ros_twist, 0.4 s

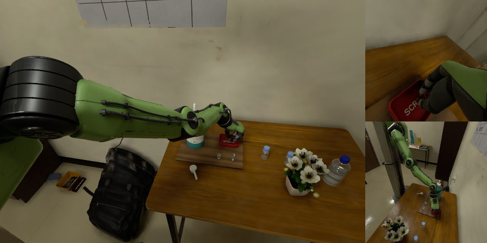R 489 -617 47, 6 6 -100, 10 -99 -5, 9, tips 16 34 124, 24 57 126, 7 59 125, -10 43 56. Base. Camera -200 -377 729, 78 0 -62, -6 -100 -6

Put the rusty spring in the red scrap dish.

twist: {linear: {x: 0.001, y: 0.001, z: -0.002}, angular: {x: 0.00, y: 0.00, z: 0.02}}
gripper: {position: 0.000}
thumb: {thumb_x: 0.000, thumb_y: 0.000, thumb_z: 0.000}
index: {index_x: 0.000, index_y: 0.000, index_z: 0.000}
middle: {middle_x: 0.000, middle_y: 0.000, middle_z: 0.000}
ring: {ring_x: 0.000, ring_y: 0.000, ring_z: 0.000}
cmd_vel: {linear: {x: 0.000, y: 0.000}, angular: {z: 0.000}}
